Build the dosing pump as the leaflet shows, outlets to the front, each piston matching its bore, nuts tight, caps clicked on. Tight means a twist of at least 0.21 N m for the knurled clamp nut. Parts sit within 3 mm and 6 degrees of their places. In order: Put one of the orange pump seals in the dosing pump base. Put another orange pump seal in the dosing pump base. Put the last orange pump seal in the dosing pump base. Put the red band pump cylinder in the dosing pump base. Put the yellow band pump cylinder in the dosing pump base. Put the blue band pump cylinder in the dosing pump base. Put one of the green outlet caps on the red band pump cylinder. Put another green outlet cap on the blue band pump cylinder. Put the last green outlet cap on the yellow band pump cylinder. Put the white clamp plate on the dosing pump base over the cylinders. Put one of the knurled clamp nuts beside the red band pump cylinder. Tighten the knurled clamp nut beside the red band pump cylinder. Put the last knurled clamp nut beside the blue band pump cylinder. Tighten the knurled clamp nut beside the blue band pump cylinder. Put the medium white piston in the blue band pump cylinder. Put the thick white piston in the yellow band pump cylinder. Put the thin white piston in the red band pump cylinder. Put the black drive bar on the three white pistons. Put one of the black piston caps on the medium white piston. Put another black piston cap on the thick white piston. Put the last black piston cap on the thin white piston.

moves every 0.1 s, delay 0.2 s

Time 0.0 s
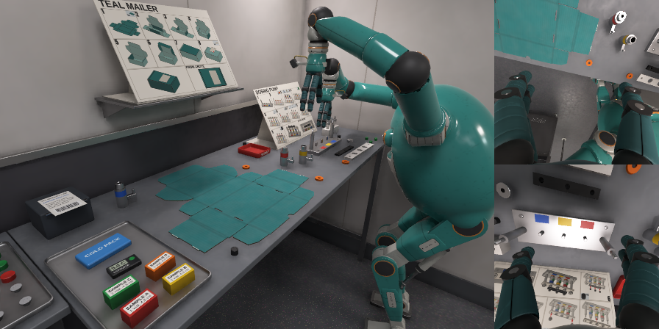C522 R588577574501600500454500411126t500425646i512574647m488574647e626551630 L552540479501600500546499589126t500575645i512426647m488426647e592512425

hold
R500497500 L500497500
R500489500e502491499 L501490499500500501500e507486500
R501480500501500501500e504481497 L502481499e512472499
R501473499e506474496 L503473499501500501500e516463501
R501471499500500501500e506473495 L502470498501500501500e517461504
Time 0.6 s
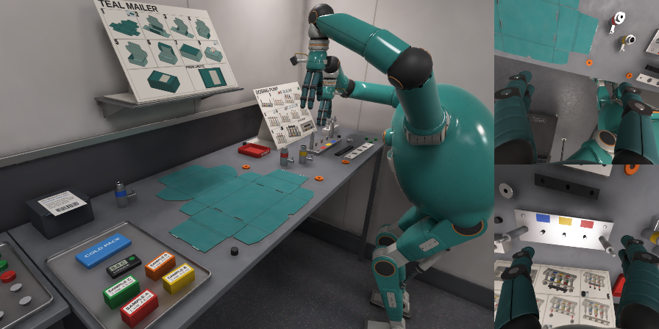C522 R588574574500600500454500411126t500425646i512574647m488574647e626549630 L552536479500600500546500589126t500575645i512426647m488426647e593510426

R501474500500500501500e507476496 L501473499e515464504
R500478500e508476496 L501478499e513466503
R500479500e509476495 L501479499e514465504
R500478500e511475494 L500479499500500501500e516464506
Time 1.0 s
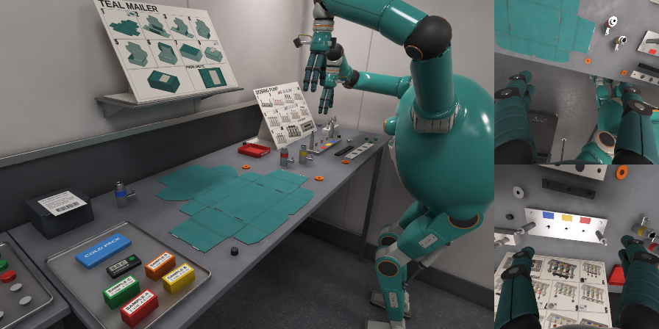C522 R589561574499600501454500411126t500425646i512574647m488574647e629537628 L553524479499600502546499589126t500575645i512426647m488426647e600494427

R501480500e512476493 L500480499e516464507
R500483500e513478492 L500482500e516464510
R499486501e514481490 L498485501e515466515
R499494501500500499500e515487489 L496493502499500499500e511471518
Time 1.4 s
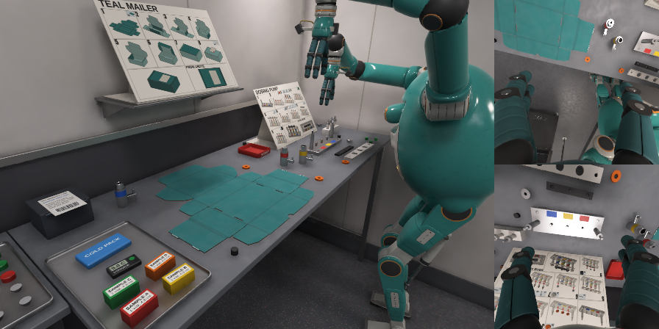C522 R589552574499600501454500411126t500425646i512574647m488574647e633527625 L553515478498600502546499589126t500575645i512426647m488426647e607478429

R498503501499500498500e509498492 L495502503499500498500e503484515
R498506501e502504497 L496505502
L497505500
hold
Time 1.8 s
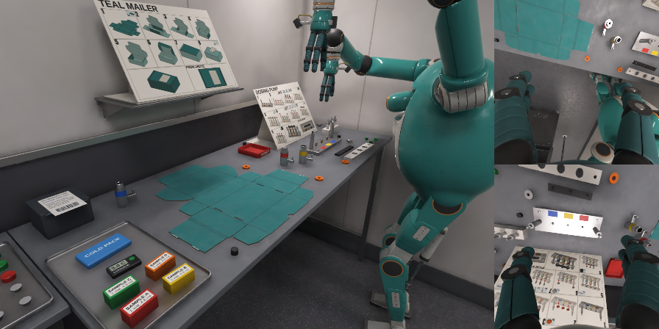C522 R588551574501600500454500411126t500425646i512574647m488574647e639520621 L552513479501600500546499589126t500575645i512426647m488426647e612466436

hold
hold
B500501500
B500503499
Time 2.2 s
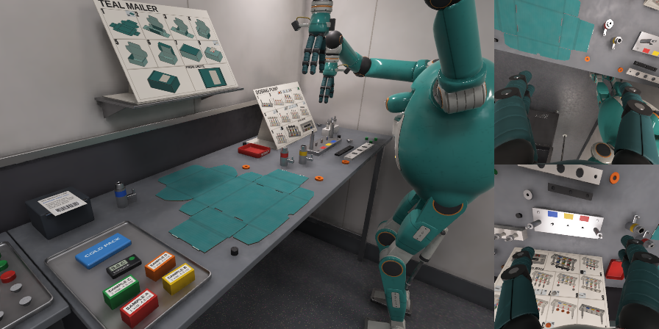C522 R588551574501600500454500411126t500425646i512574647m488574647e638522621 L551513479500600501546499589126t500575645i512426647m488426647e611467436

B500506499
B501509498
L501499499500500500500 B501512497
B501515497
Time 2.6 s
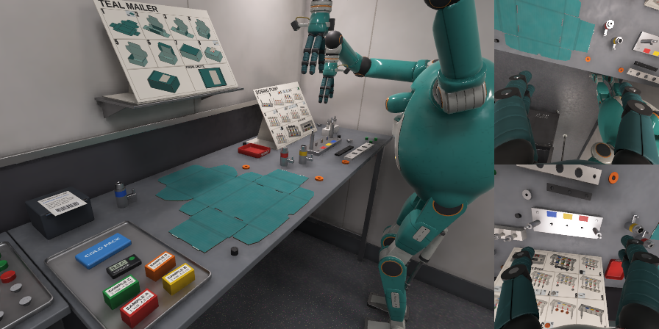C522 R588551573501600499453500411126t500425646i512574647m488574647e638522620 L551513478500600500546499589126t500575645i512426647m488426647e610467435

B501517497
B501519496
B501522495
B501524495
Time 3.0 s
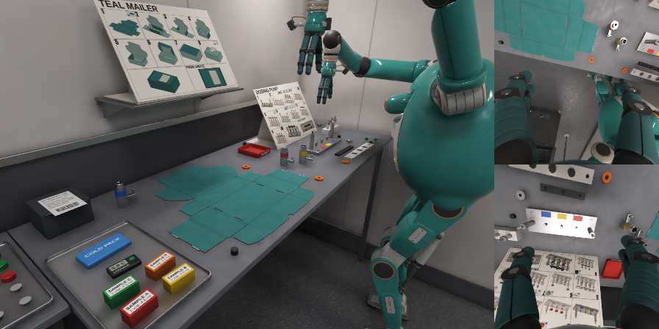C522 R584551568501600500453500412126t500425646i512574647m488574647e636522615 L547513474501600500547499588126t500575645i512426647m488426647e606467431

L499500499 B501526494
B502528494
B502530493
B502531493
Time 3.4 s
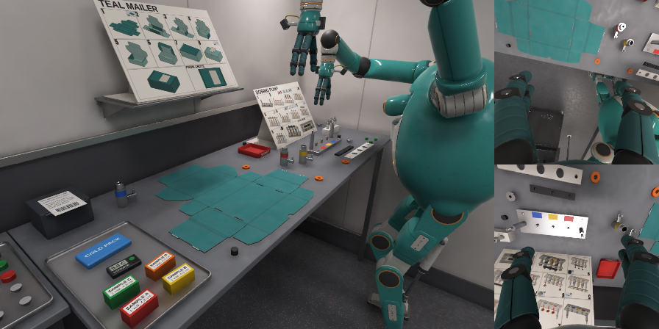C522 R580551560501600500451500413126t500425646i512574647m488574647e632522607 L541513466501600500548499587126t500575645i512426647m488426647e600467423

B502533493
B502535493
B502536492
B502537492
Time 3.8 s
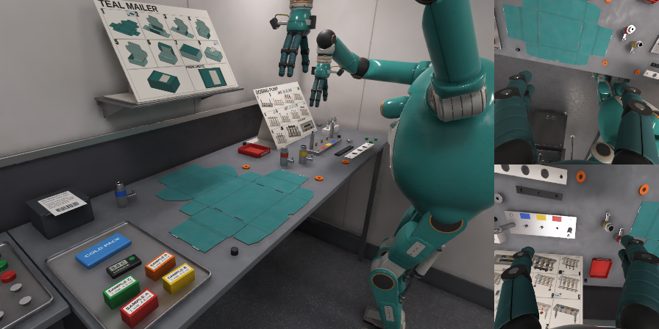C522 R574551550500600499449500414126t500425646i512574647m488574647e627522596 L532513458501600500550499586126t500575645i512426647m488426647e591467413

B503538492
B503539492
B502539491
B502540491
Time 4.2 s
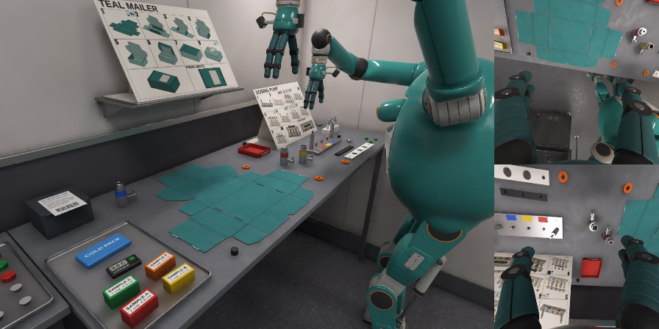C522 R566551539500600500447500415126t500425646i512574647m488574647e620522584 L522513447500600500552499585126t500575645i512426647m488426647e580467402

B503540491
B503540492
B502540492
B502539491
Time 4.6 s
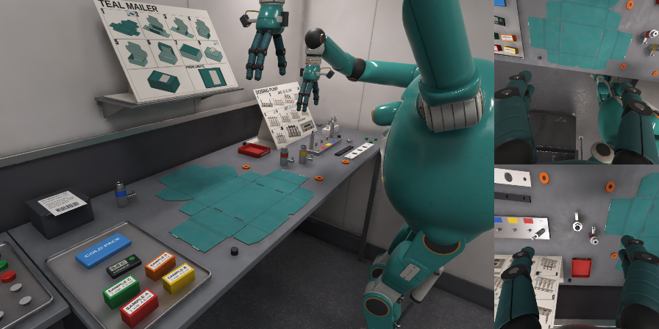C522 R558551527500600500445500417126t500425646i512574647m488574647e613522571 L512513436500600500555499584126t500575645i512426647m488426647e568467389

B502539491
B502538492
B503537492
B503536492
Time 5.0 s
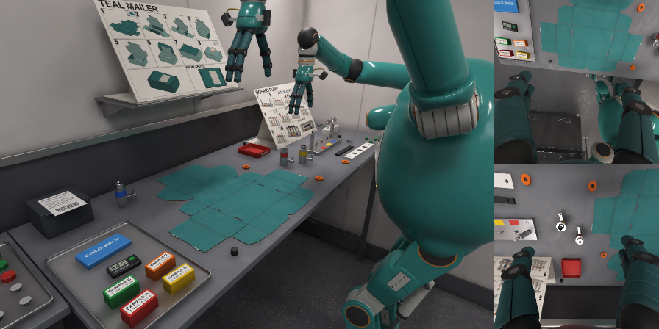C522 R549551516500600500443500418126t500425646i512574647m488574647e606522558 L501513426500600500557499582126t500575645i512426647m488426647e556467378

B502535492
B502534493
B502532493
B502530494
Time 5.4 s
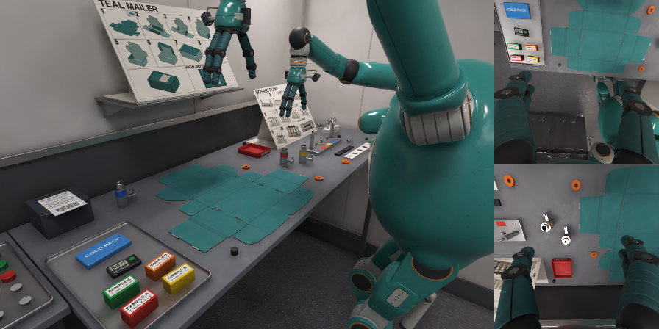C522 R541551506501600500441500419126t500425646i512574647m488574647e599522546 L490513417501600500559499581126t500575645i512426647m488426647e544467367

B501528494
B501526494
B501524495
B502522495
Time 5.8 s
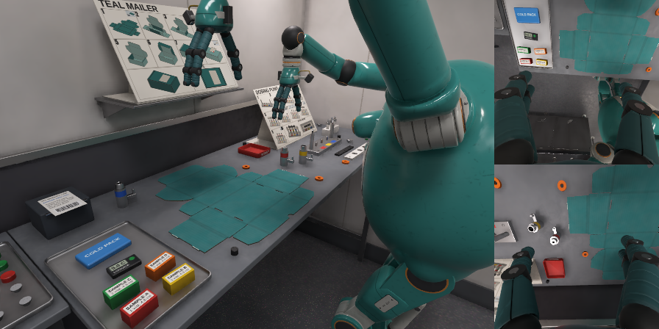C522 R534551497501600500439500421126t500425646i512574647m488574647e592522536 L482513410501600500560499580126t500575645i512426647m488426647e534467358

B502520496
B501518496
B500515497
B500512497
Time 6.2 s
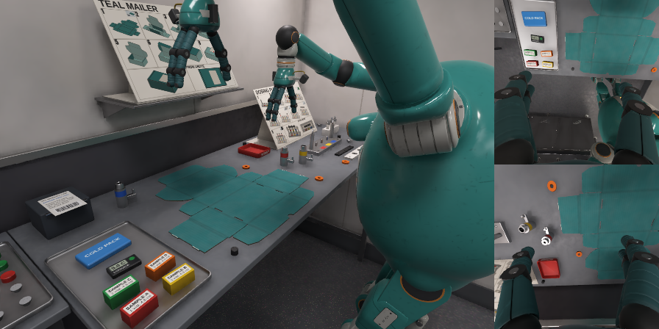C522 R529551491500600500438500421126t500425646i512574647m488574647e587522529 L475513405501600500561499579126t500575645i512426647m488426647e527467352

B501509498
B501507499
B500504499
hold
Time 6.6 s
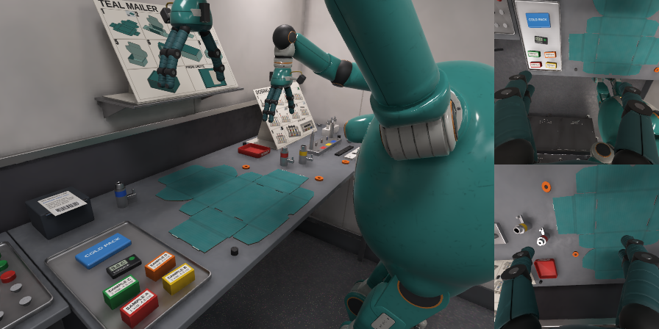C522 R526551488500600500438500422126t500425646i512574647m488574647e585522525 L472513402501600501562499579126t500575645i512426647m488426647e523467349

hold
hold
hold
hold
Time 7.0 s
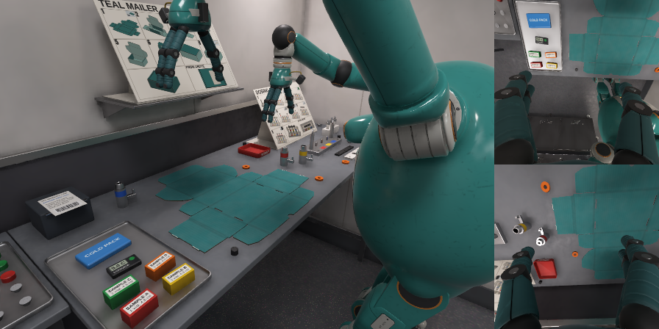C522 R526551488500600500438500422126t500425646i512574647m488574647e584522524 L472513402500600500562499578126t500575645i512426647m488426647e522467348

hold
hold
hold
hold
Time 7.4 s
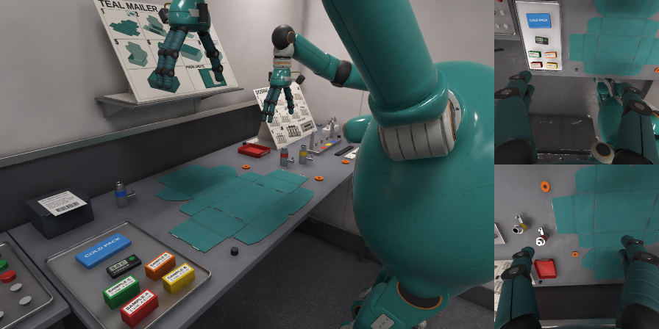C522 R526551488500600500438500422126t500425646i512574647m488574647e584522524 L472513402501600500562499578126t500575645i512426647m488426647e522467348

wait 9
R502501500t500501500i500499500m500499500
R515506499t500509500i500491500m500491500e512497510
R529513499t500512500i500488500m500488500e525492520
R540518500t500511500i500489500m500489500e534488525
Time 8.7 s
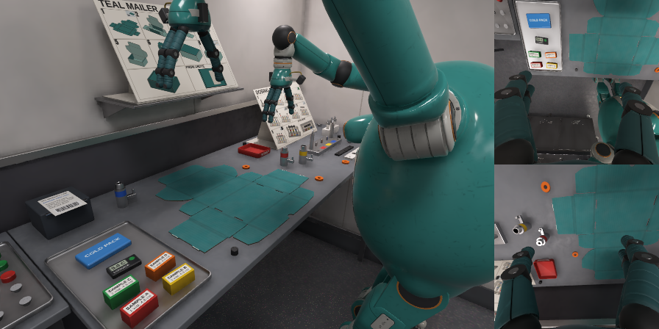C522 R527551487500600500438500422126t500426646i512573647m488573647e585522524 L472513402501600500562499578126t500575645i512426647m488426647e522467348

R544520499t500508499i500490499m500490499e537485524
R539517498t500507500i500489500m500489500e533486519
R530512498t500506500i500489500m500489500e524494512
R516507499t500506500i500488500m500488500e512500506
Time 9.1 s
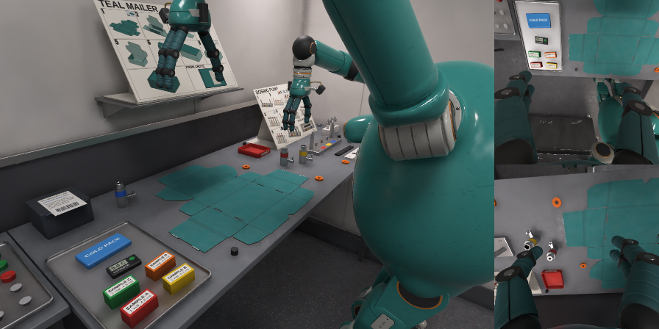C522 R542558487500600500437500422104t500438646i512560647m488560647e598517534 L472513402501600500562499578126t500575645i512426647m488426647e522467348

Rt500507500i500489497m500489497
Rt500508500i500489492m500489492
Rt500508500i500488486m500488486
Rt500509497i500488487m500488487
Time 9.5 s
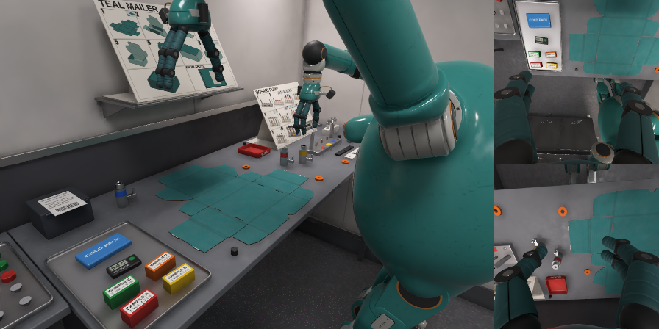C522 R550561487500600500437500422080t500447646i512544645m488544645e604516537 L472513402501600500562499578126t500575645i512426647m488426647e522467348

Rt500509493i500496493m500496493
Rt500509490i500496496m500496496
Rt500511487
Rt500511493i500499499m500499499
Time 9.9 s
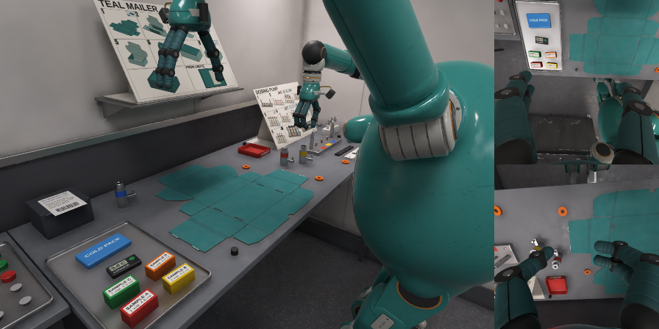C522 R550561487500600500437500422056t500458642i512532632m488532632e604516537 L472513402501600500562499578126t500575645i512426647m488426647e522467348

Rt500509499i500493497m500493497
Rt500498501i500499500m500499500
R499500500500501501500t500498497
R497501501500502502500t500499496
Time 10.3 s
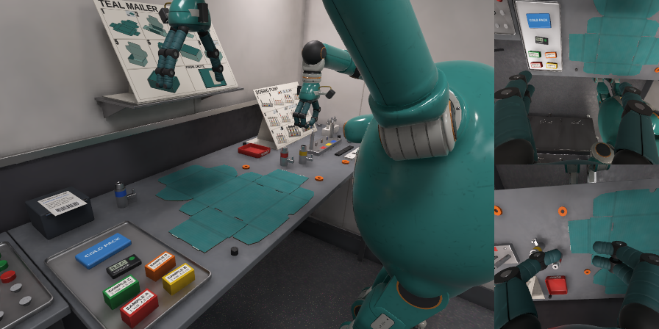C522 R550561487500600500437500422040t500470633i512528630m488528630e604516537 L472513402501600500562499578126t500575645i512426647m488426647e522467348

R495502502500504503500t500500499i500499500m500499500
R492502502500507505500t500507499i500493498m500493498
R488502503501509507500t500502499i500501500m500501500
R485502504501510509500t500505497i500498499m500498499e504498502
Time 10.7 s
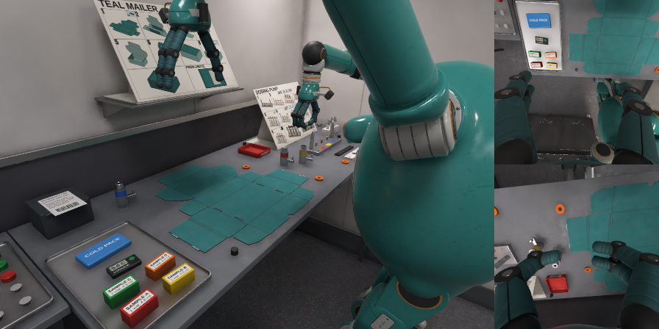C522 R548562487497600500434498425043t500468631i512528630m488528630e604516537 L472513402501600500562499578126t500575645i512426647m488426647e522467348

R482502504500512511500t500498499i500504501m500504501e505498502
R480501505499514513500e506499503
R478501506498515515500e507500503
R476499507497516517500e507500504
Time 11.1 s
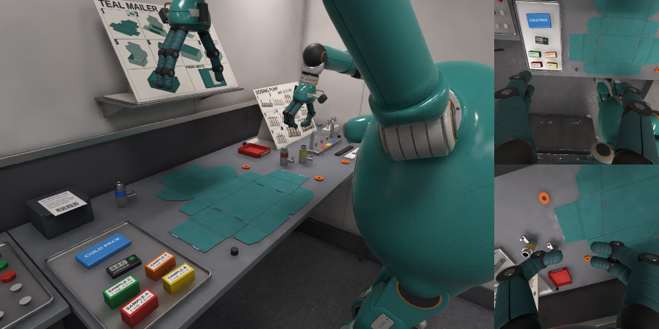C522 R540563489483598502423488437038t500472629i512527630m488527630e605516538 L472513401501600500562499578126t500575645i512426647m488426647e522467348

R474496507496516518500e507500503
R473494506495516520500e507501503
R472489505494516522500e508499503
R473488504491514522500e509500503
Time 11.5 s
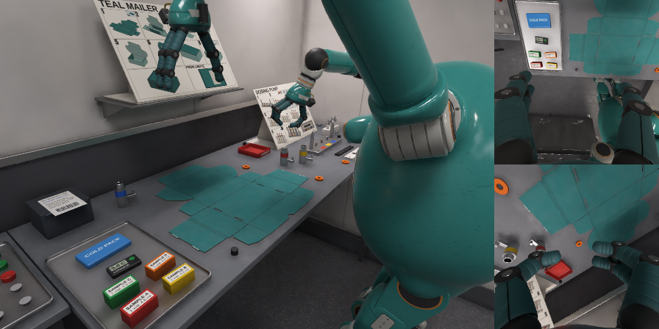C522 R529562492459591505416465458042t500470629i512529630m488529630e608516539 L472513402501600500562499578126t500575645i512426647m488426647e522467348

R474485503489513523500e510500504
R476482500488511524500e510500504
R478480496486508523500e510501504
R482476492484505523500e511500503
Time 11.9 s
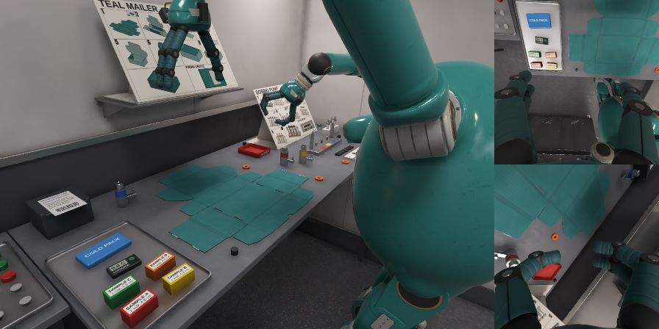C522 R516555493432573505427434483042t500470629i512529630m488529630e612516540 L472513402501600500562499578126t500575645i512426647m488426647e522467348

R486475489482502523500e512500504
R492476484481498521500e513501504
R498476479480494519500e513501504
R504476474480490516500e514500503
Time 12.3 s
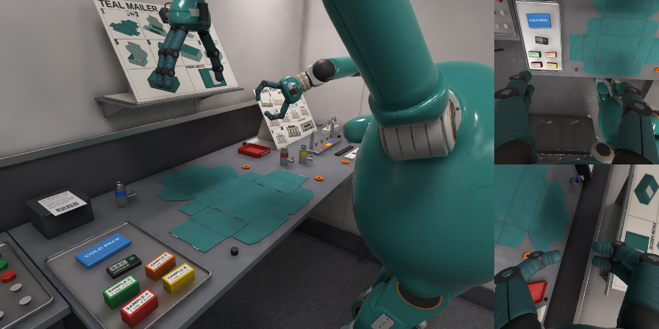C522 R509545489412547495453412506042t500470629i512529630m488529630e616515542 L472513402501600500562499578126t500575645i512426647m488426647e522467348

R511481470480486513500e514503504
R519482466480483510500e516503504
R527488464481480505500e516504504
R535491463484476502500e518503504
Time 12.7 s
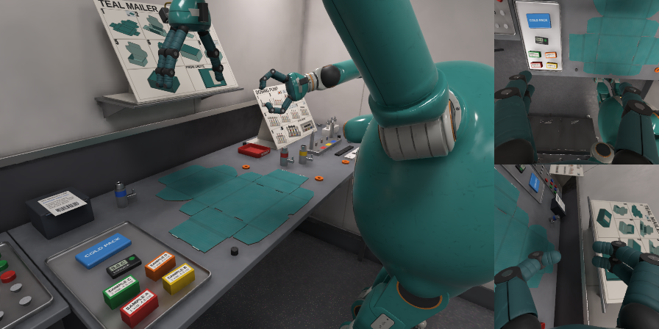C522 R510535479406524474470408525042t500470629i512529630m488529630e622515543 L472513402501600500562499578126t500575645i512426647m488426647e522467348

R543499463487474498500e520505504
R550507465492473493500
R554514469498473490500e519506502
R554522476503474489500e517507502
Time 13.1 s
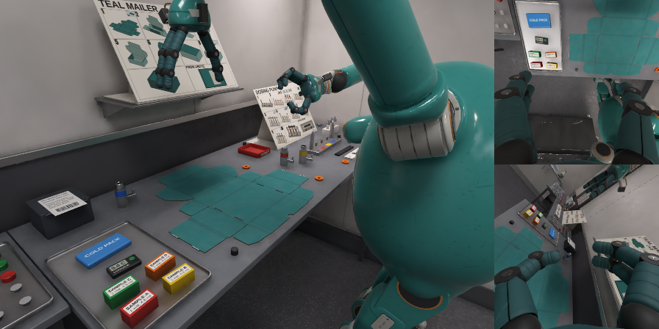C522 R528531460423510437460415535042t500470629i512529630m488529630e629517545 L472513402501600500562499578126t500575645i512426647m488426647e522467348

R551529484510476489500e514506501
R548532491515477491500e510506501
R543535498519478493500e505505501
R536537505522479496500e499506501
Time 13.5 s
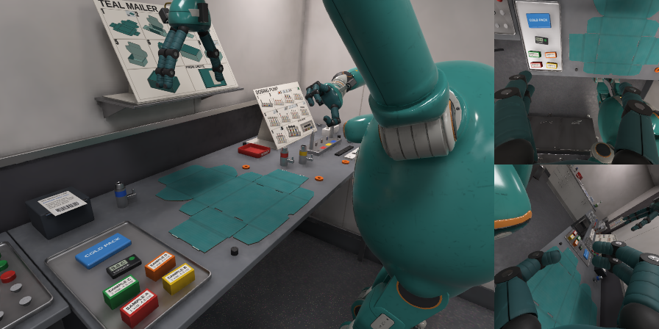C522 R552542450454526415438422509042t500470629i512529630m488529630e637519545 L472513402501600500562499578126t500575645i512426647m488426647e522467348

R528535513525480499500e495505500
R520534518526480502500e491506500
R513530522526480505500e487505499
R507527526526479506500e484505499
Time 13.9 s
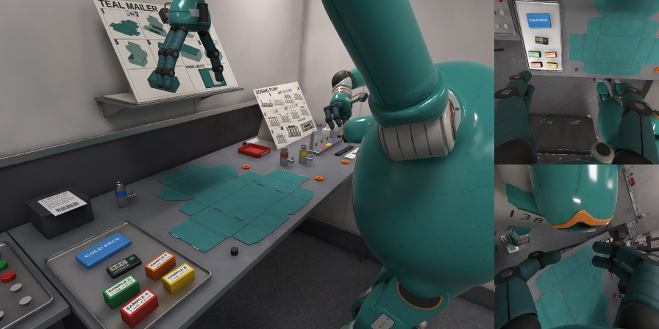C522 R567558453481557420439429464042t500470629i512529630m488529630e638521546 L472513402501600500562499578126t500575645i512426647m488426647e522467348

R501523529525479507500e481505499
R496518529524480507500e481505499
R493514529522481506500e480505498
R492509528521482506500e481504497
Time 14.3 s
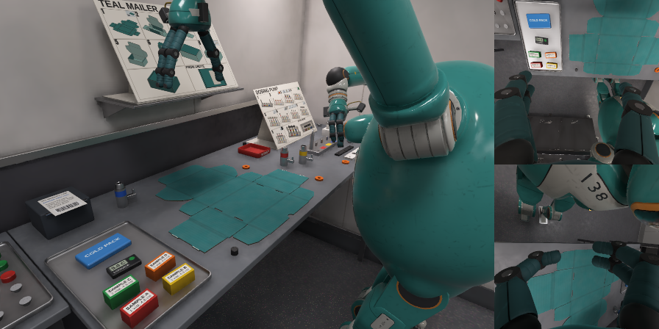C522 R570570465495582443463445425042t500470629i512529630m488529630e632524545 L472513402501600500562499578126t500575645i512426647m488426647e522467348

R491507527519484505500e482504497
R490504526518486504500e483503497
R489501524517487503500e484503496
R490499521515489502500e486503496
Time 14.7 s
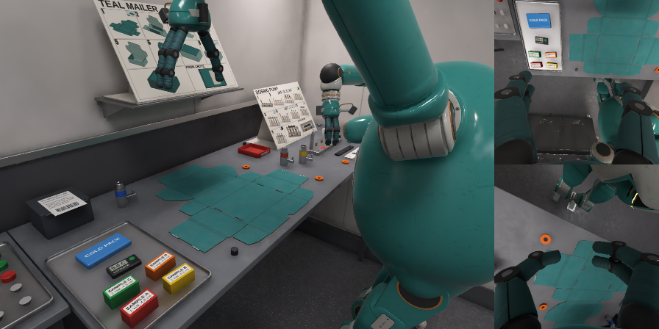C522 R566575478500595469488469406042t500470629i512529630m488529630e625526544 L472513402501600500562499578126t500575645i512426647m488426647e522467348

R492499518512491501500e488502497
R493499516511493501500e489503498
R494497514509494501500e491502498
R495497511507495500500e493501497
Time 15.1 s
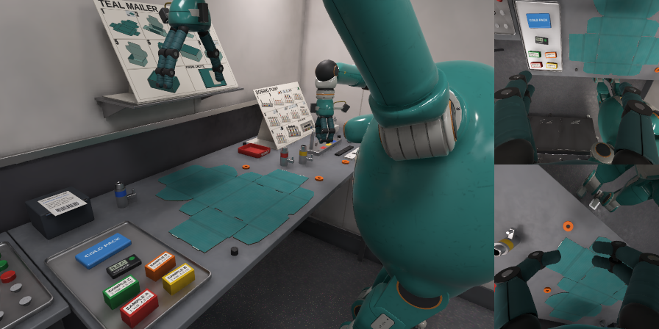C522 R562575487500599489504489401042t500470629i512529630m488529630e619527543 L472513402501600500562499578126t500575645i512426647m488426647e522467348

R497498508506497500500e494501498
R498499505504498500500e496500498
hold
hold
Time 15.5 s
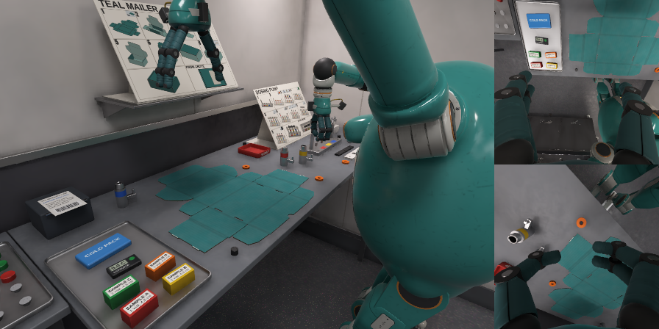C522 R561574492500600499510499401042t500470629i512529630m488529630e616528542 L472513402501600500562499578126t500575645i512426647m488426647e522467348

R500500500
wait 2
R502511498500499500500
R504524496500498500500
R505534494500497500500
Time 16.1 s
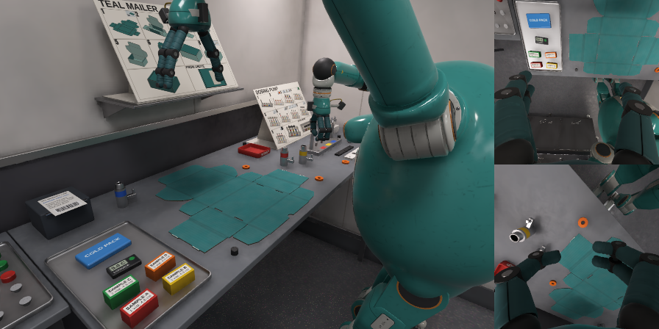C522 R560574492500600500511500401042t500470629i512529630m488529630e615528542 L472513402501600500562499578126t500575645i512426647m488426647e522467348

R505537493500496500500
R505539493500496500500
R506538493500496500500
R505531494500497501500
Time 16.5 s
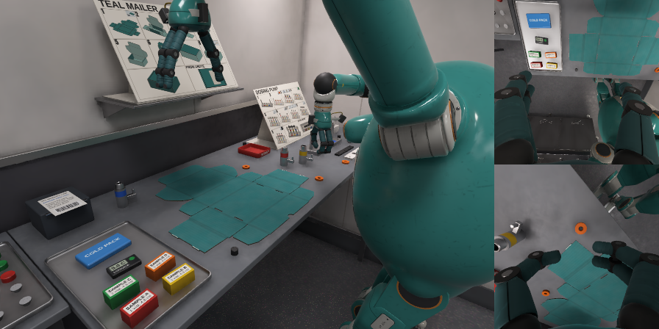C522 R562587490500600500515500401042t500470629i512529630m488529630e616536542 L472513402501600500562499578126t500575645i512426647m488426647e522467348

R504522496500498501500
R502511498500499500500
hold
R500500500
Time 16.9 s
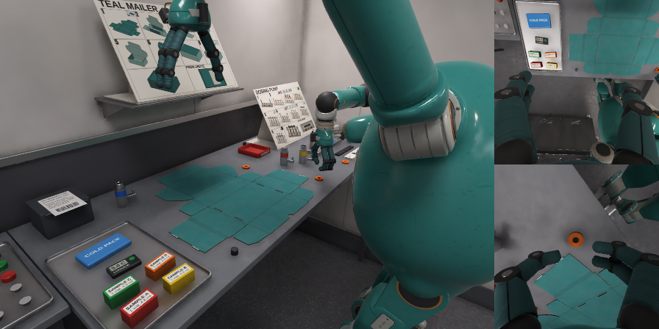C522 R564600487500600500520500402042t500470629i512529630m488529630e617544541 L472513402501600500562499578126t500575645i512426647m488426647e522467348

hold
hold
R499509501
R499518502
R500521502
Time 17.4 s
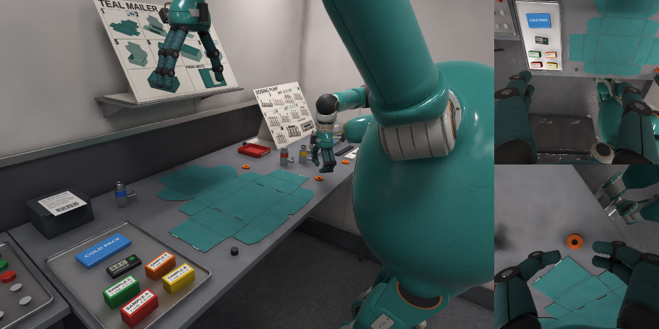C522 R564601487500600500520500402042t500470629i512529630m488529630e617545541 L472513402501600500562499578126t500575645i512426647m488426647e522467348

R500518501
R500514500
R500510500t500506500i500496500m500496500
R500506500t500507500i500495500m500495500
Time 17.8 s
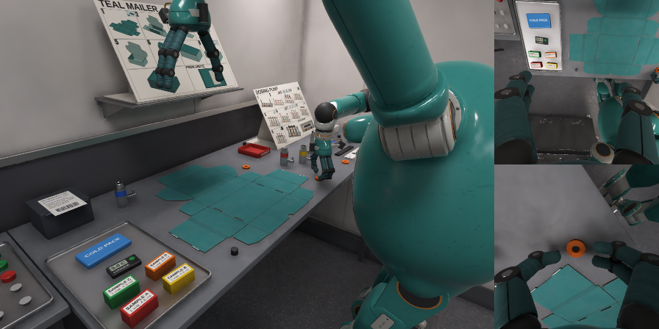C522 R564609488500600500520500402042t500470629i512529630m488529630e619549540 L472513402501600500562499578126t500575645i512426647m488426647e522467348

R500503500i500495500m500495500
Ri500495500m500495500
Ri500495500m500495500
Rt500501500i500495500m500495500
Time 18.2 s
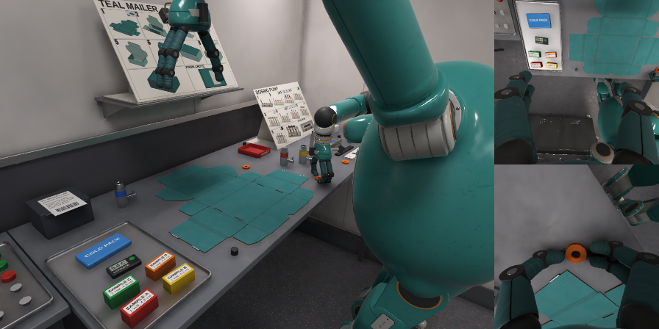C522 R564612488500600500520500402032t500476629i512525630m488525630e619551539 L472513402501600500562499578126t500575645i512426647m488426647e522467348

Rt500502500i500495500m500495500
Rt500503500i500495500m500495500
Rt500501500i500501500m500495500
Rt500499500i500499500m500500501
